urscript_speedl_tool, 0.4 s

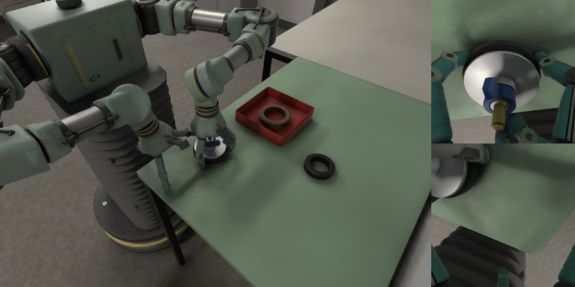R -143 552 456, 20 97 14, -81 25 -54, 142, tips 0 -104 130, 95 55 129, -96 55 129. L -34 560 496, 0 100 1, -42 1 -91, 97, tips 0 54 147, 50 -29 146, -48 -32 146. Camera 582, -2 73 68, 100 3 0

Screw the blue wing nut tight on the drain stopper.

speedl(in_tool([0.000, 0.000, 0.001, 0.00, 0.00, 0.00]), a=5) # right
rq_move(0) # right
set_thumb([0.000, -0.006, -0.008]) # right
set_index([0.000, 0.000, 0.000]) # right
set_middle([0.000, 0.000, 0.000]) # right
speedl(in_tool([0.000, 0.000, 0.000, 0.00, 0.00, 0.00]), a=5) # left
rq_move(109) # left
set_thumb([0.000, 0.004, 0.000]) # left
set_index([0.002, -0.006, 0.001]) # left
set_middle([-0.006, -0.001, 0.002]) # left
